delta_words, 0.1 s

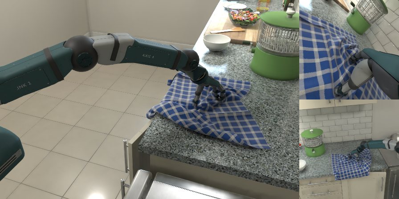R 229 599 900, 2 100 -2, 90 -1 44, 94, tips 16 -5 124, 21 103 125, 5 105 125. Camera 1523, 0 55 84, 100 -1 0

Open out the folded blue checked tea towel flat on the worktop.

R right 1 down 2 near 4 tipaway 3 cw 5 tipleft 2 open 1t499497500i500500500m500499500
